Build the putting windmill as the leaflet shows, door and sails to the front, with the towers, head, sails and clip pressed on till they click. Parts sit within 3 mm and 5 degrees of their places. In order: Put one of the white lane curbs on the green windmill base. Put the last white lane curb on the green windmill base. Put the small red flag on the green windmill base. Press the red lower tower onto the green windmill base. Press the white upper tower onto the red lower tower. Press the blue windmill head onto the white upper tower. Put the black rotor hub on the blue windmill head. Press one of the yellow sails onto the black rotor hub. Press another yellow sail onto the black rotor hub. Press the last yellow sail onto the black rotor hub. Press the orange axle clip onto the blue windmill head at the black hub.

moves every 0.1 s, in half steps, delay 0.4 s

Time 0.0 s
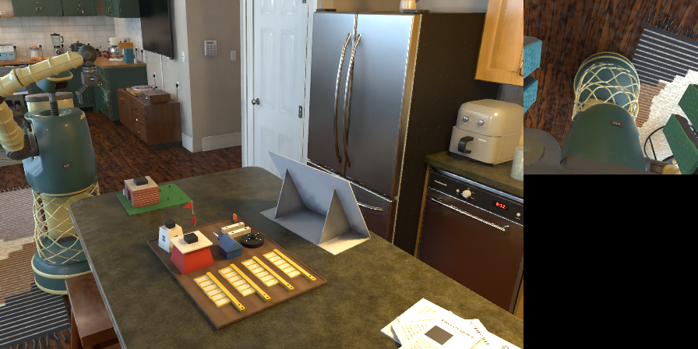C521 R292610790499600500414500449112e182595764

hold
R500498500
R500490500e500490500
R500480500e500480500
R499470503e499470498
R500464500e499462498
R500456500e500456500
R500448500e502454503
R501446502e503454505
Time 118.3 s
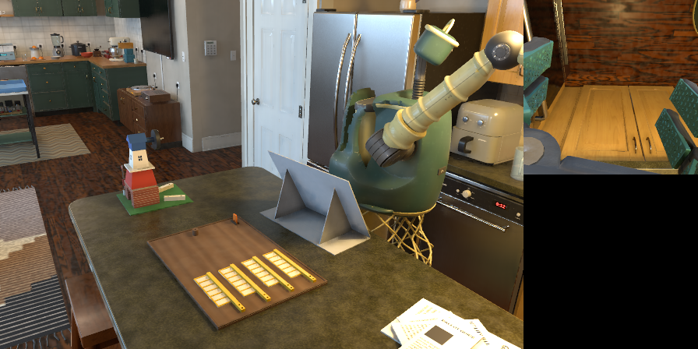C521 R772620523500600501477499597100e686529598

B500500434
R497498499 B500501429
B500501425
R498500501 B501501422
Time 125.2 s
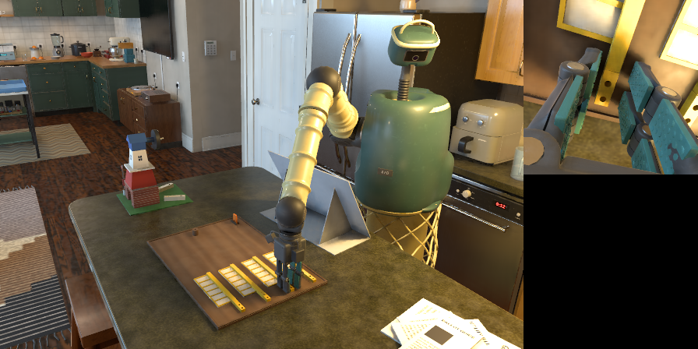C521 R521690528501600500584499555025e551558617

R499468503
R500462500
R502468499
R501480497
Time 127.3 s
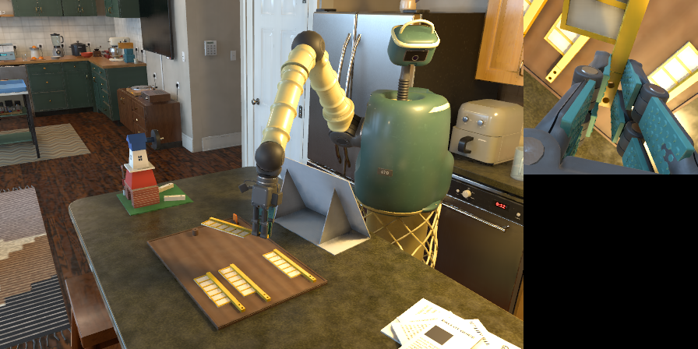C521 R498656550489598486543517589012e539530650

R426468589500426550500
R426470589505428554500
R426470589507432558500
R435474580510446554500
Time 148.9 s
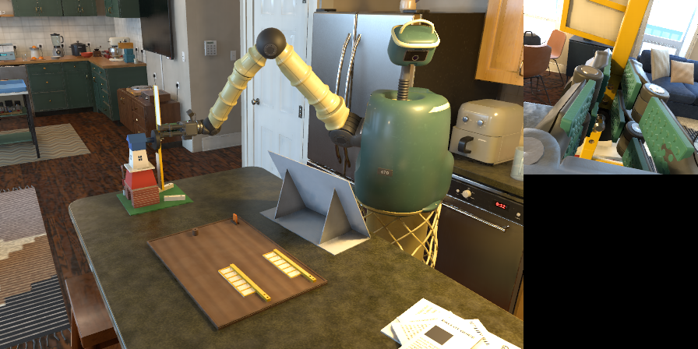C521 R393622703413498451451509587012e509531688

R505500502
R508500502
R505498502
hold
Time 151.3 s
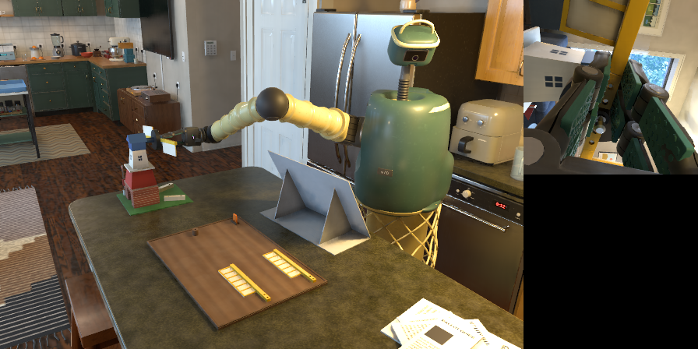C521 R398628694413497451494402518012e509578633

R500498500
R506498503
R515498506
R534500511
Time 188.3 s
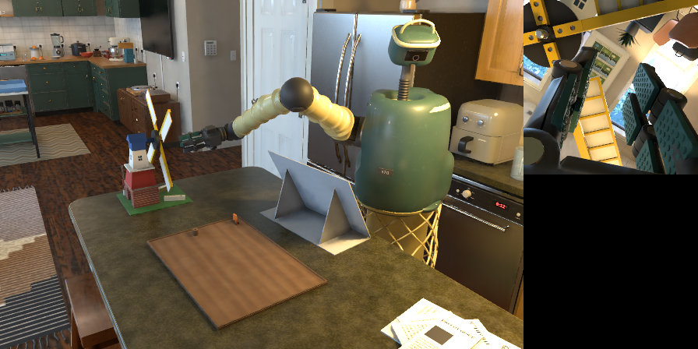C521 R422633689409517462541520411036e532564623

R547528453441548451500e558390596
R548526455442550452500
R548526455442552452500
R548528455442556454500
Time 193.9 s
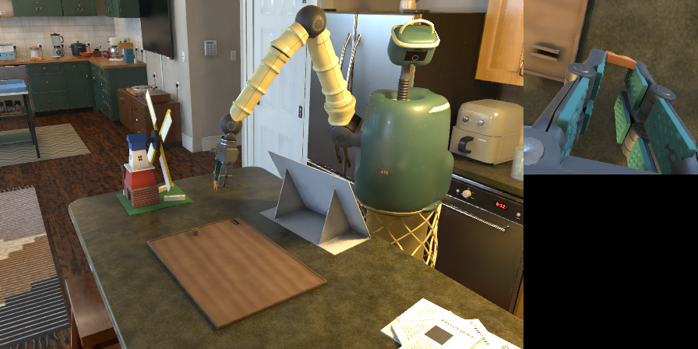C521 R458658655482598489447500585021e545511681

R413434569502504503500
R416432572
R417430573501502502500e473508533
R416430576e467510535
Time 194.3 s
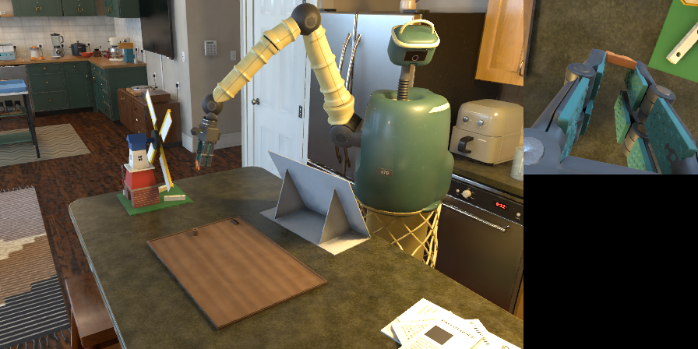C521 R439643671482598489448500586021e541509692

R415430574501502502500e464514538
R419436572e461516537
R431460561499502503500
R446486544
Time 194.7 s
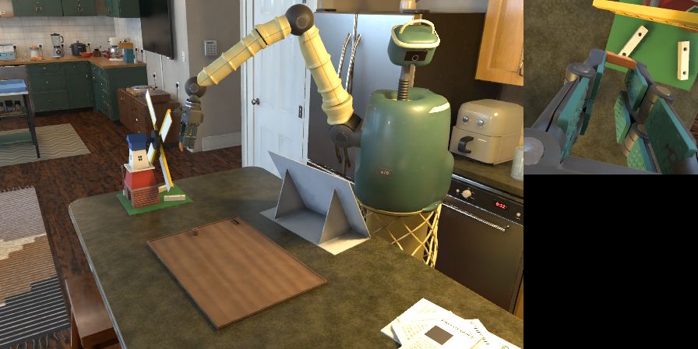C521 R420628687481598490450499587021e535510700

R471508523
R492518507
R501516497
R503508494
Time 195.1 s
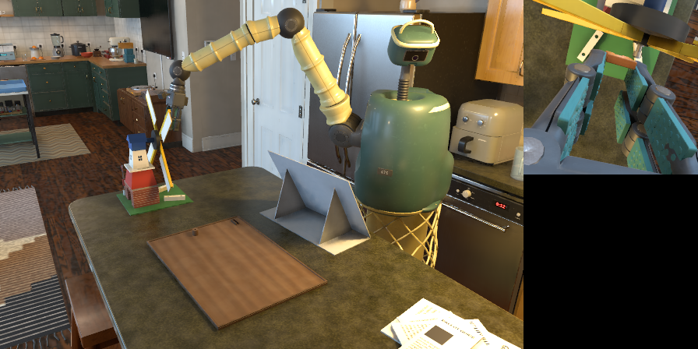C521 R402615704480597489451500587021e524515710

R503502496
hold
hold
hold
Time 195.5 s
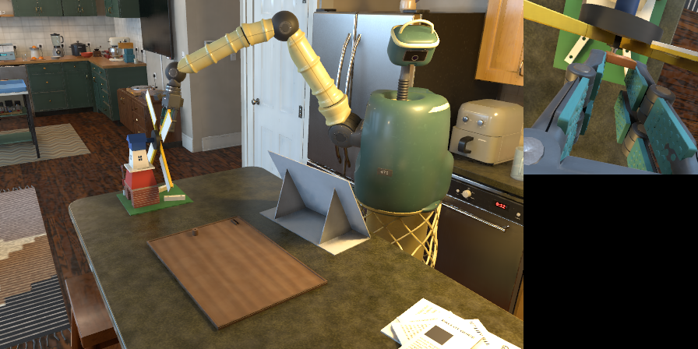C521 R399618705479597490451499587021e522516711

hold
hold
hold
R503498498
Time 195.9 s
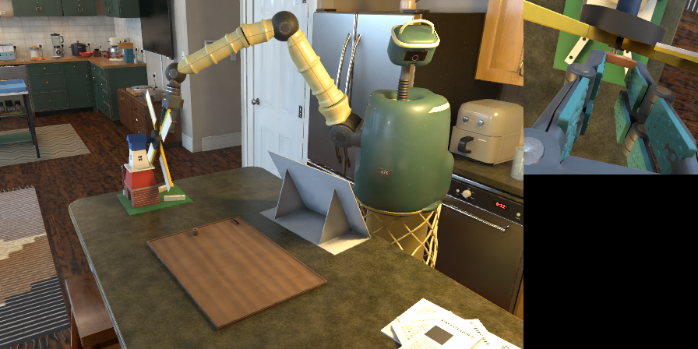C521 R399619705479597490451499587021e522516710

R503498498
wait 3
R498508501
R497514499
R497514499
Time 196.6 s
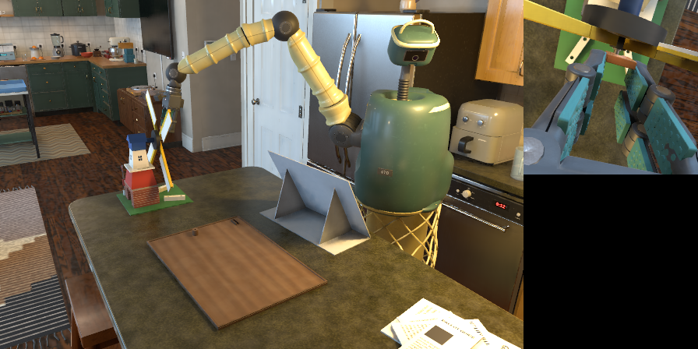C521 R399619705479597490451499587021e523516710

R499508498
hold
hold
hold
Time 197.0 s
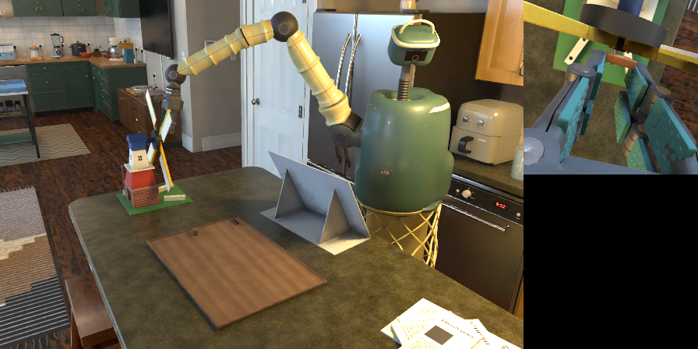C521 R398621705480597490451499587021e521517710

R500500500500502500500
R500500500
hold
hold
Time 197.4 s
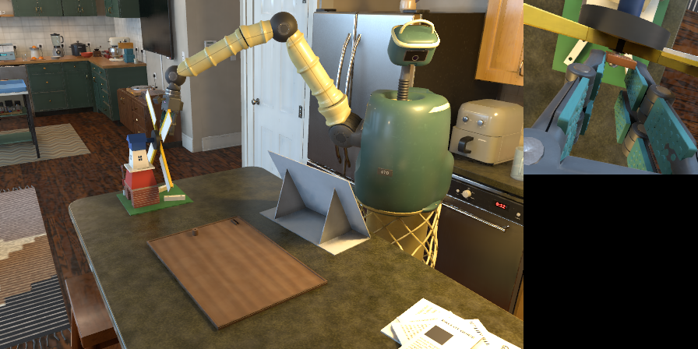C521 R398621705479597490451499587021e521517710

R504500500
R504506500499500503500
R502512499
R502514499
R501516497
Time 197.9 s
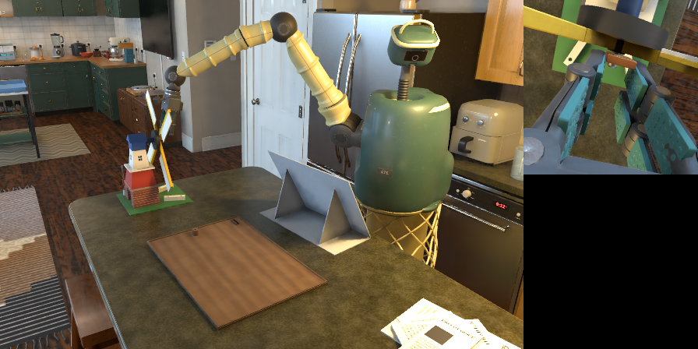C521 R398622705479597490452499588021e521517710

R501514497
R502510499
R502506499
R502504499
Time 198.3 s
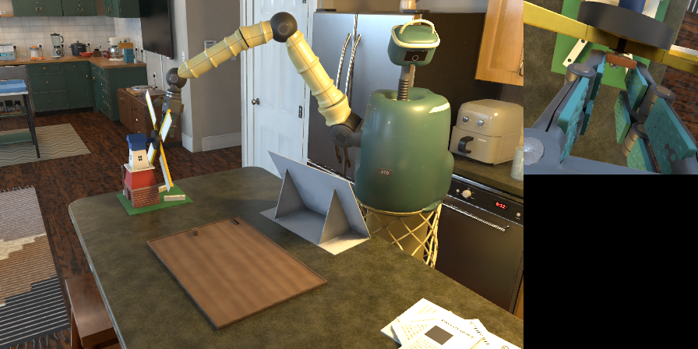C521 R398624705478597489452499588021e521517711

hold
R500502500
hold
R500496500
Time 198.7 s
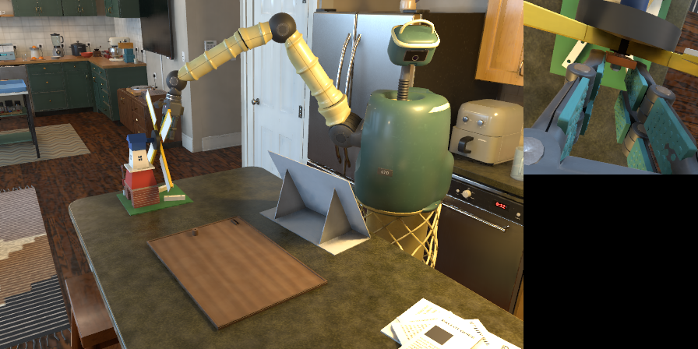C521 R398626705478597489452499588021e520518711

R500494500
R500492500
hold
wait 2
R503496501498500501514
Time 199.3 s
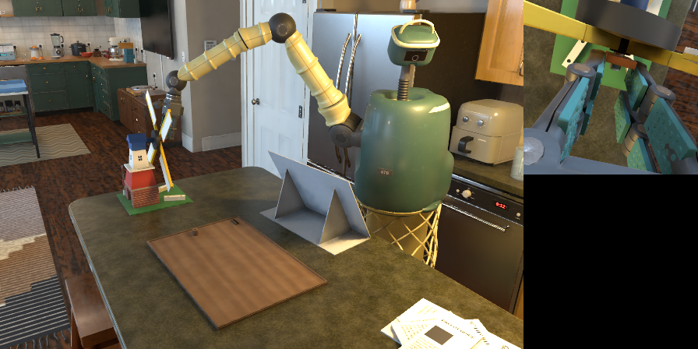C521 R398626705479597489452499588021e520518711

R503496501498500501510
hold
R502500499
R502494499
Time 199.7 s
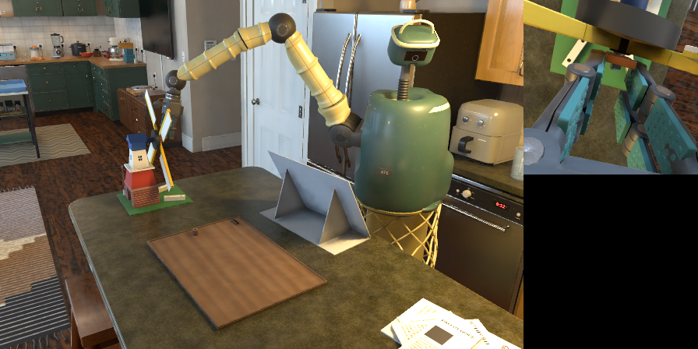C521 R398626705479597490452499588021e520518711

R504484500
R508464502
R512444505e525484488
R513422507e532484464
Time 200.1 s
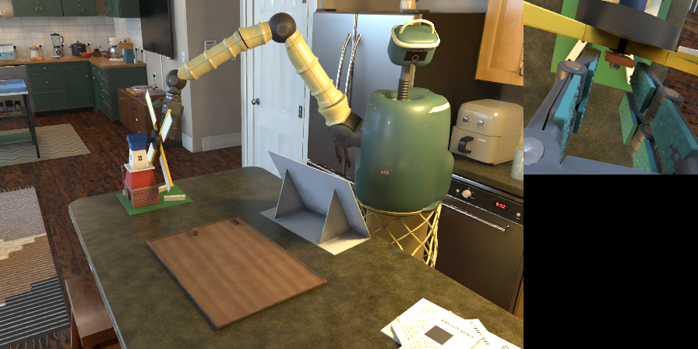C521 R398626705479597489452500588031e520518711

R511404503e534482467
R507400501e532486471
R502406503e522492465
R500428500e512496473
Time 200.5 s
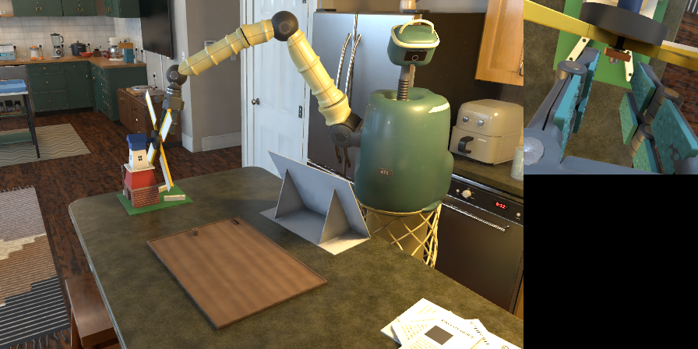C521 R400617706479597489452500588031e525515708

R498446497e508496489
R499470498e503498498
R500486500e501500502
hold
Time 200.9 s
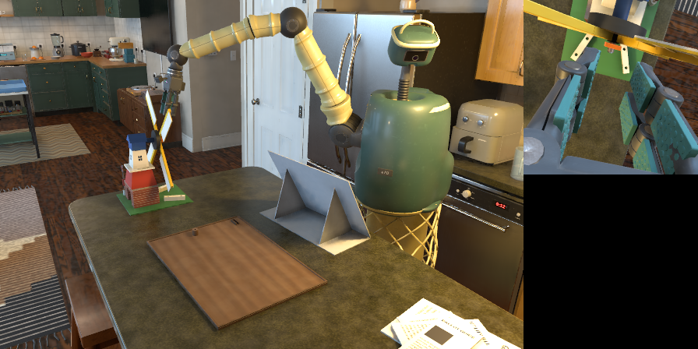C521 R401599706478597489452499588031e530513703

hold
hold
R487506484501504502469
R469514465502514503500
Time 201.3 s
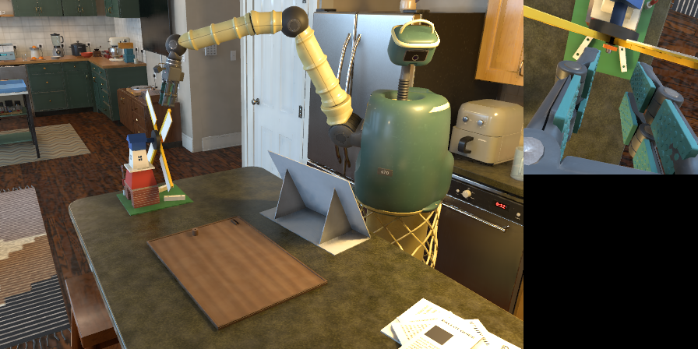C521 R400591706479597489452500588031e531512702

R446528443501534506500
R428538432499552510500
R409546436497564515500
R395548446496568518500
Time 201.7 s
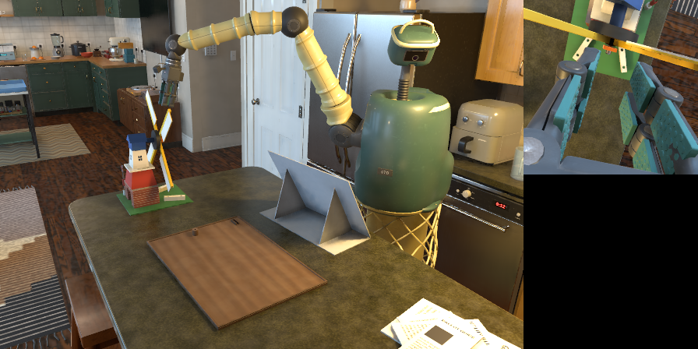C521 R398592704478597490454499589017e529514698

R393548463495564519500e429586434
R399550478493556520500
R427544492493540516500
R460536495497520511500
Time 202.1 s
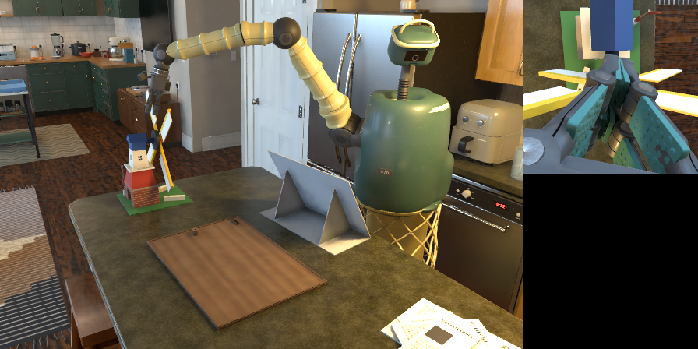C521 R384599692470595498486498599000e521524683

R486518496
R502504499499502503500
hold
hold
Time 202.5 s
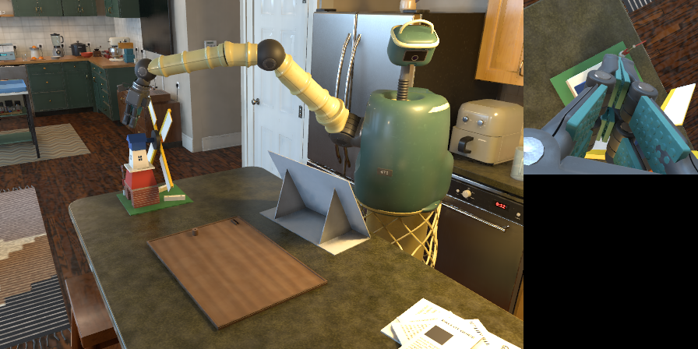C521 R364610687461592508526502597000e506541671

hold
hold
R500498500
R501498502
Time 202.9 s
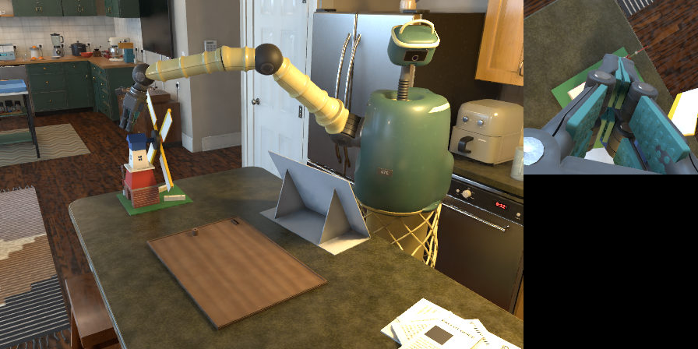C521 R362612686459591509529503596000e505544670

hold
hold
hold
hold
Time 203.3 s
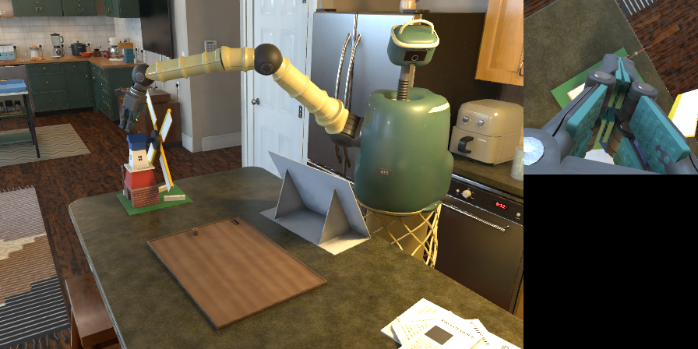C521 R362613687459591509529503596000e505544670

R503504498
R502514499
R503518501
R503516501
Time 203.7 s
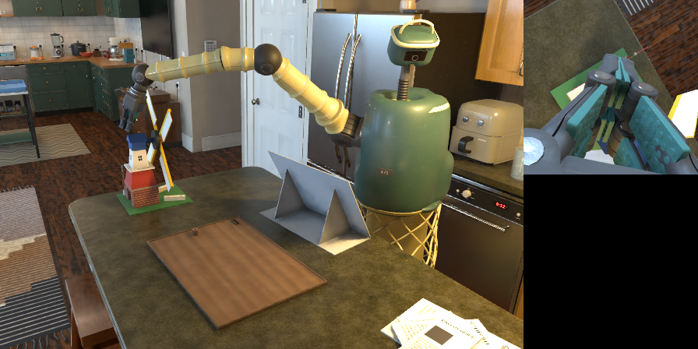C521 R361613687459591509529503596000e505544670

R504518503
R502522503
R501524502
hold
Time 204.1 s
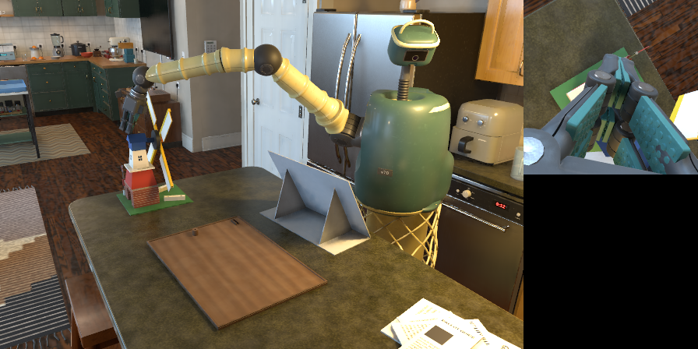C521 R362615687459591509529503596000e504544670

hold
hold
hold
R502520503
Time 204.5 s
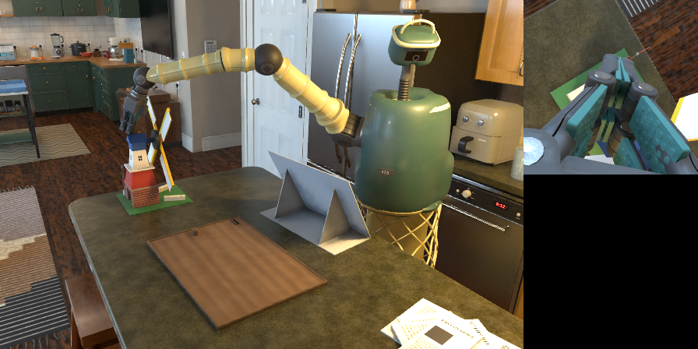C521 R362615687458590509529504596000e504544670

R502508503
R504498503
R504496503
R503496501
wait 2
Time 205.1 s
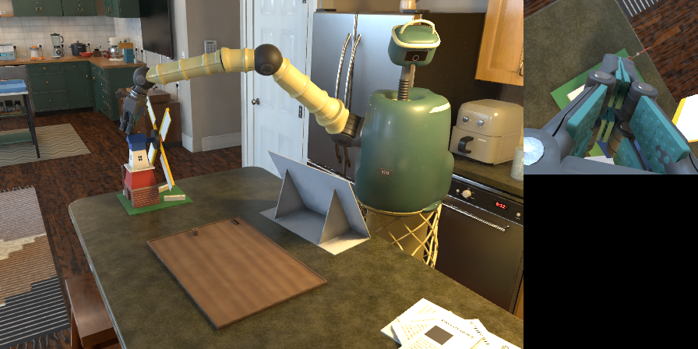C521 R361615687458590509529504596000e504544670

R502498499
hold
R503496498
R505494497
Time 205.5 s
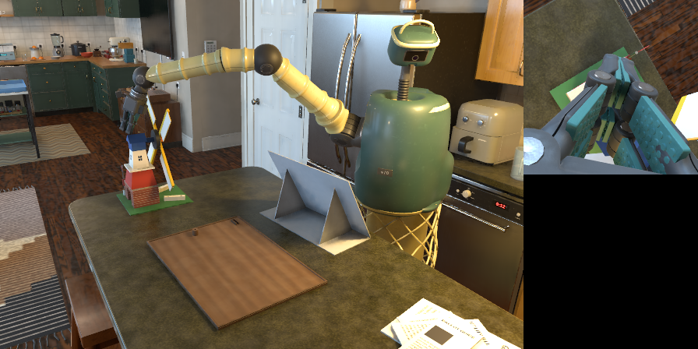C521 R362615687459591509529503596000e504544670

hold
hold
hold
R502480499500500500535
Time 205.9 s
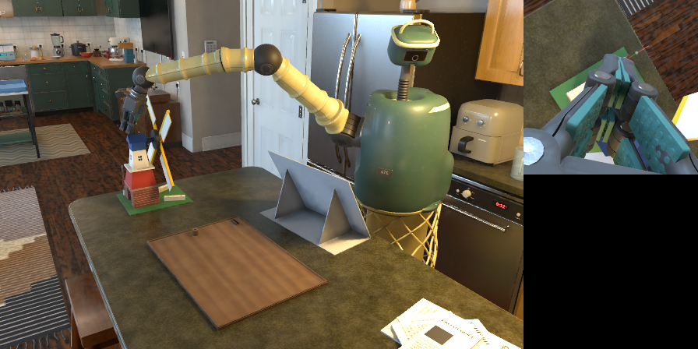C521 R362615687459591509529503596000e505544670

R502456499
R503426498
R506408499
R510404497e513482507
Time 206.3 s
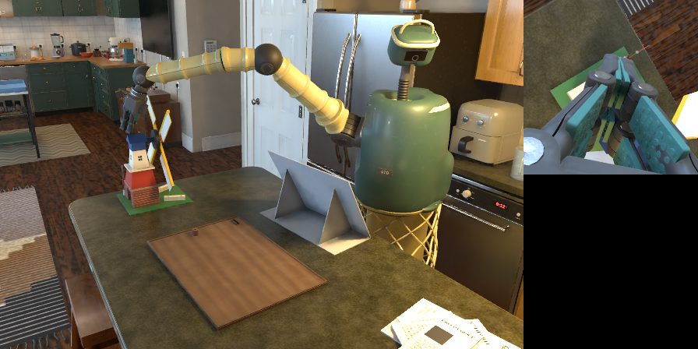C521 R362614687459591509529503596000e505544670

R513410495e514484504
R513430495
R511454499
R507478501
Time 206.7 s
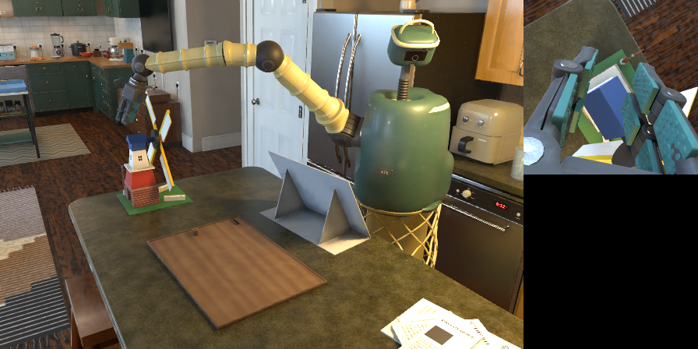C521 R362598686459591509529503596035e507540673

R503492501
hold
hold
hold
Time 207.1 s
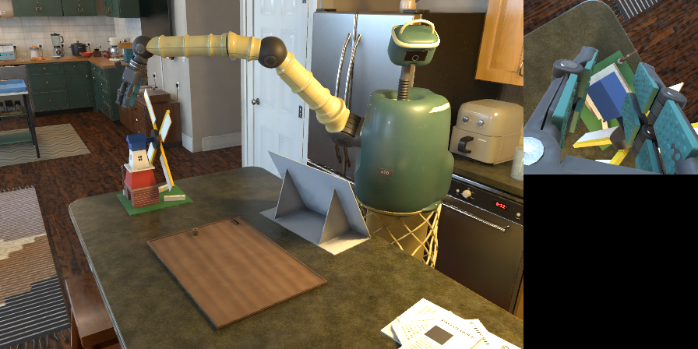C521 R365586686459591509529503596035e509538673

hold
hold
hold
hold
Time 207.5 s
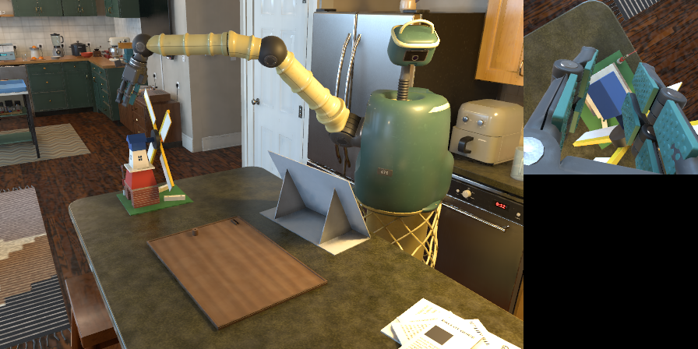C521 R365585686459591509529503596035e509537674

hold
R502498499
hold
hold
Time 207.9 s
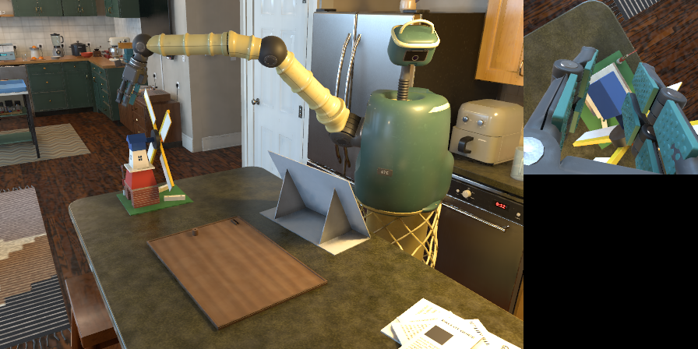C521 R365585686459591509529503596035e509537674

hold
hold
hold
hold
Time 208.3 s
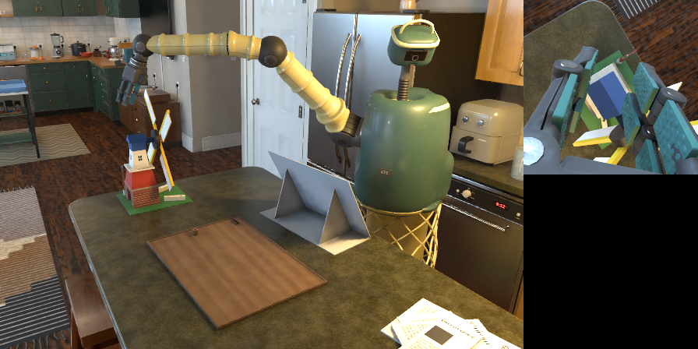C521 R365585686459591509529503596035e509537674

done
